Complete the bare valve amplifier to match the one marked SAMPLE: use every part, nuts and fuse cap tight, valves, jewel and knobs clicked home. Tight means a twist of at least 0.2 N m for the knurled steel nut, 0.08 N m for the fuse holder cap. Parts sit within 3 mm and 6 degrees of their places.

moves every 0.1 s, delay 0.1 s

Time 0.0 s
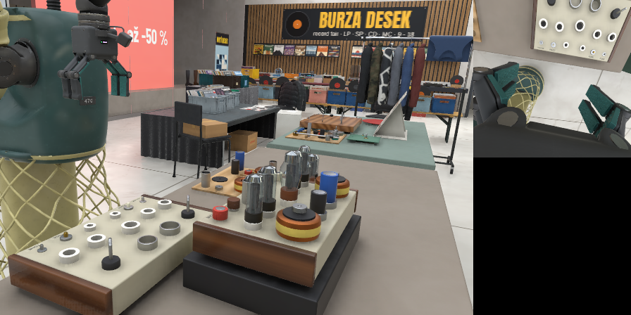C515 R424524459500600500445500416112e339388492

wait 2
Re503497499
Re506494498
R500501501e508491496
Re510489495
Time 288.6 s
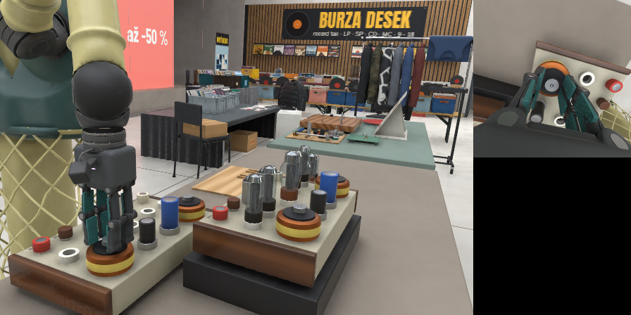C515 R450572391500600500407500536036e419411445

R500499501500445500500
R500499501500446500500
R500500500500445500500
R500500500500446500500
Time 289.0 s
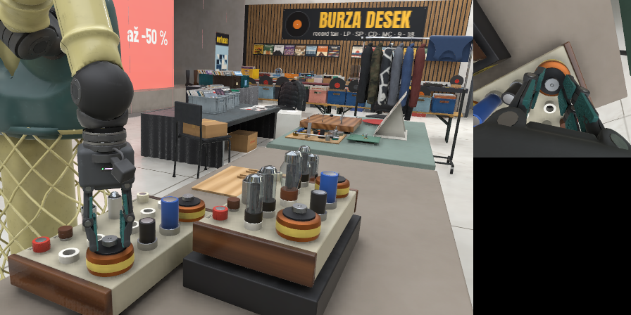C515 R450572391500600500410500455036e407411437

R500500501500446500500
R500499501500446500500e466509477
R500499501500445500500
R499499501500445500500
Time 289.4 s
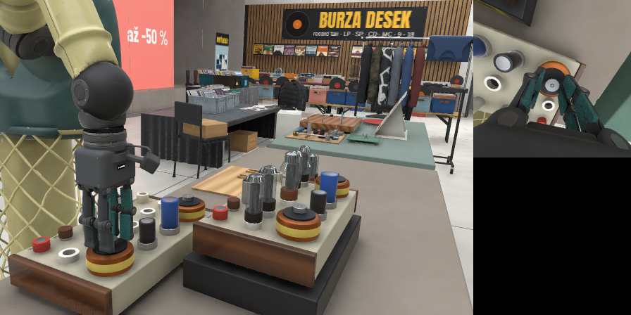C515 R450572391500600500471500404036e393414428

R500500501500446500500
R501500501500446500500
R500499501500446500500
R499499501500445500500e465522479
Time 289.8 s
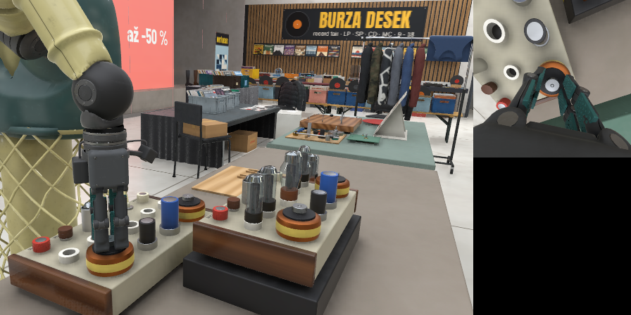C515 R450572391500600500550500414036e380421419

R499499501500449500500
R500500500500468500500
R501500501500489500500
R501499502
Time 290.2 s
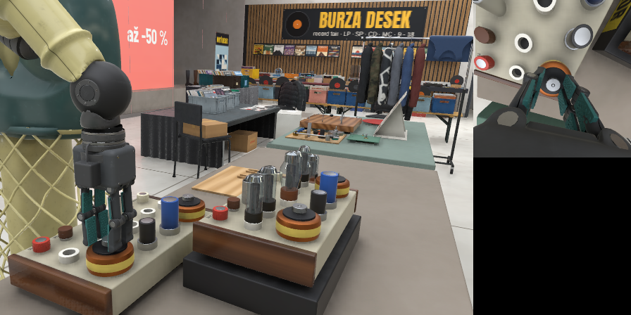C515 R449572391500600500594500465036e368428413

R500498502500500500500
R500498502
hold
hold
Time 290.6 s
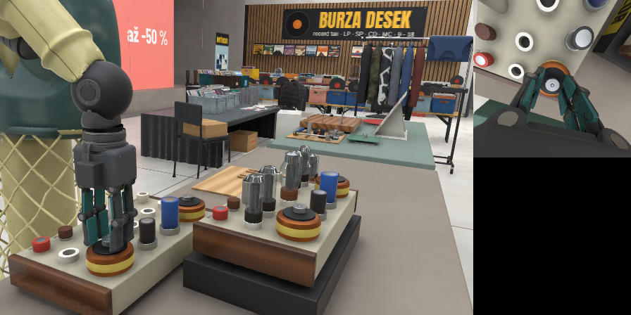C515 R450572391500600500594500467036e368428413

hold
R499501500
R500501500
hold
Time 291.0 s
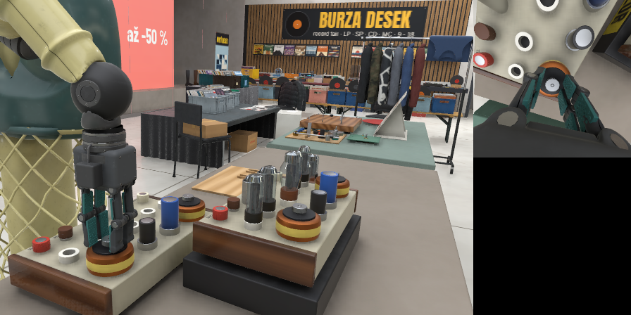C515 R450572391500600500594500466036e368429412

hold
R500500501
hold
hold
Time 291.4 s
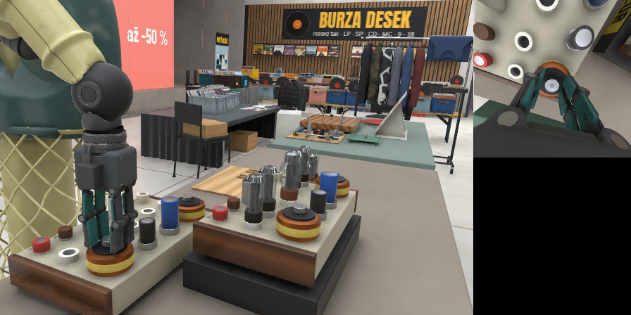C515 R450573391500600500594500466036e368429412

R500498501
R500498501500500500464
hold
hold
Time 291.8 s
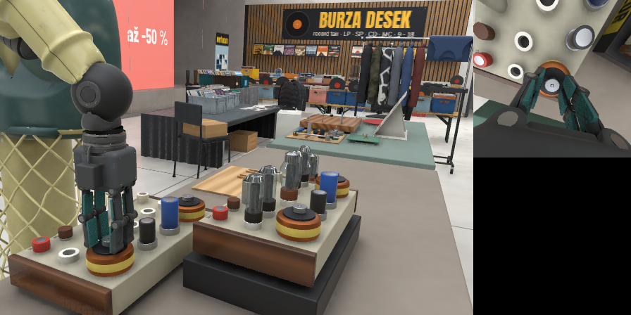C515 R450572391500600500594500466032e368429412

hold
R500499501500505500500
R500499501500524500500
R500499501500542500500e521484513
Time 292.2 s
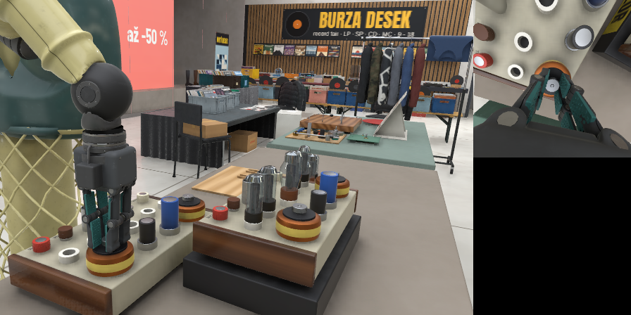C515 R450572391500600500593500464021e368429413

R500499501500550500500
R500499500500551501500
R500499500500552501500e532482519
R500499500499552501500
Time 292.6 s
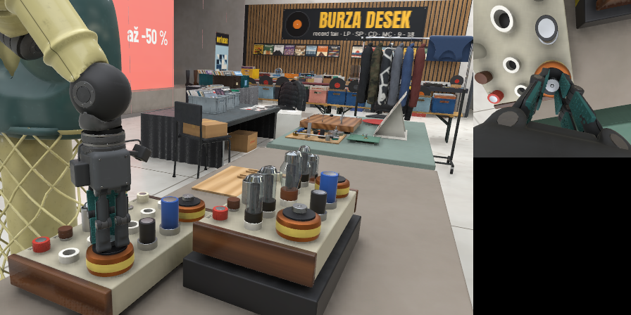C515 R450572391501600501549500413021e378422419

R500499500499551501500
R500499500500552501500
R500499500500551501500e530489521
R500499500500551501500
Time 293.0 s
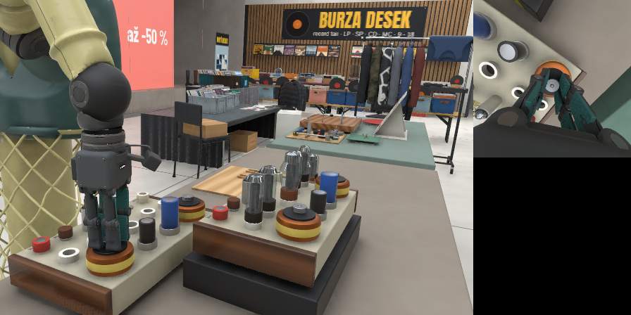C515 R450573391501600500474501403021e392415427

R500499500500552501500
R500499500500552501500
R500499500500551501500
R500499500499551501500e529497521
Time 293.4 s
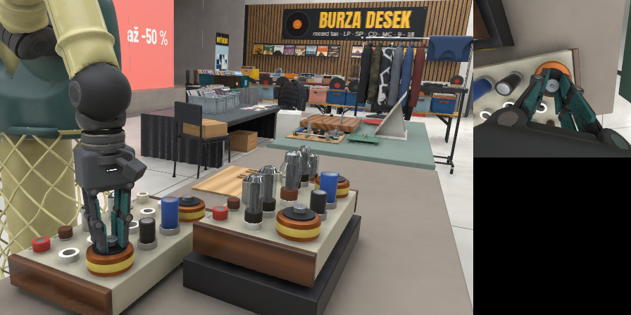C515 R450573391501600501414501448021e404412435

R500499500499551501500
R500499500500551501500
R500499500500551501500
R500499500500551501500
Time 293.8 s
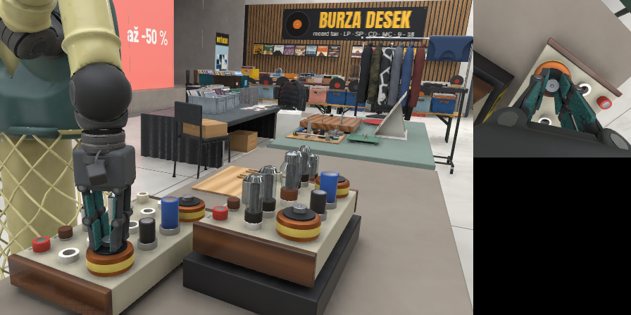C515 R450573391501600500403501523021e415412443

R500499500500552501500
R500499500500551501500
R500499500500552501500
R500499500500552501500
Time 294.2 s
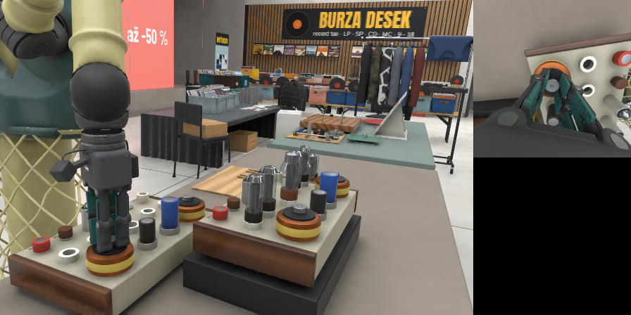C515 R450573391501600500445501584021e427413451

R500499500500551501500
R500499500500551501500e529513524
R500499500500547501500
R500499500500540500500
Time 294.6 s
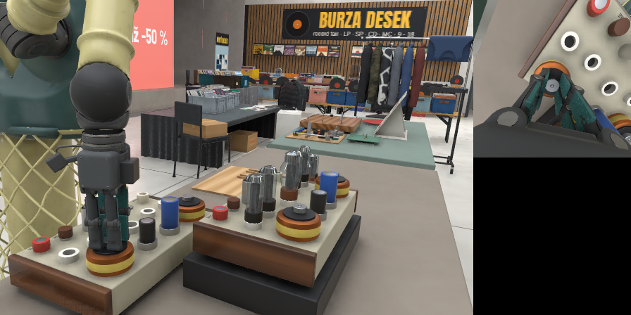C515 R450573391500600500518500598022e440418461

R500499500499533500500
R500499500499529500500
R500499500500524501500
R500499500500521500500
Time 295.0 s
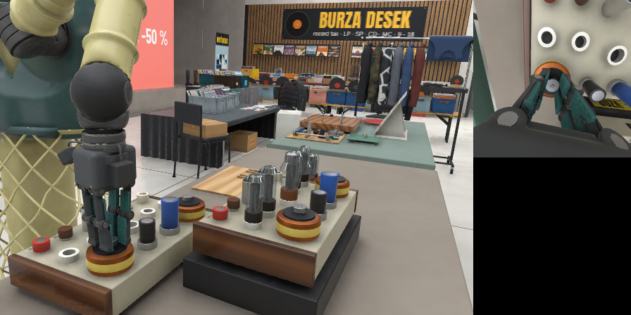C515 R450572391500600500563500578022e447422467

R500499500500519500500
R500499500500516500500
hold
R500499500499503500500
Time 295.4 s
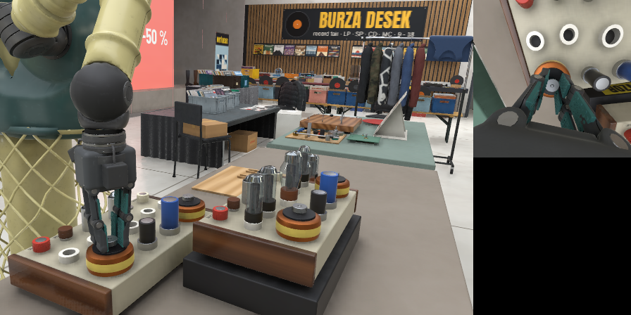C515 R450572391500600500581499559021e451425470

hold
hold
R500499500500501500515
hold
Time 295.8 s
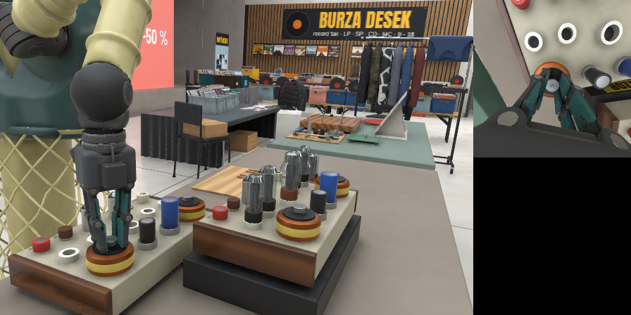C515 R450572391500600500582500557021e451425471

hold
hold
hold
hold
hold
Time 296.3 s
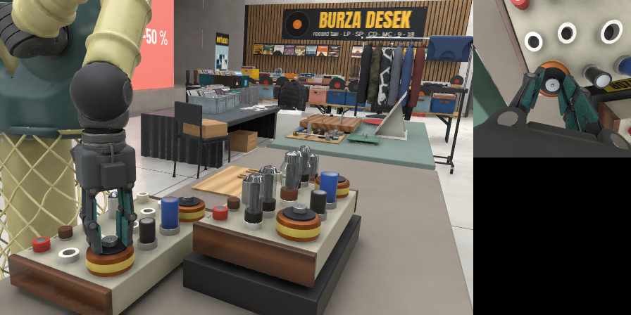C515 R450572391500600500583500556036e451425471

hold
R500499502
R500498502
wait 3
R500494501
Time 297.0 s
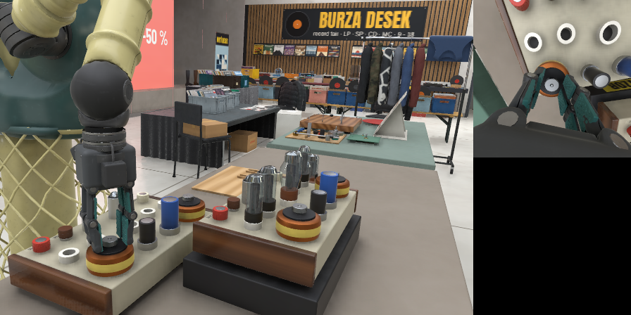C515 R450572391500600500583500556036e451424471

R500486501
R500477501
R500470501500499501500
R502463504500496500500
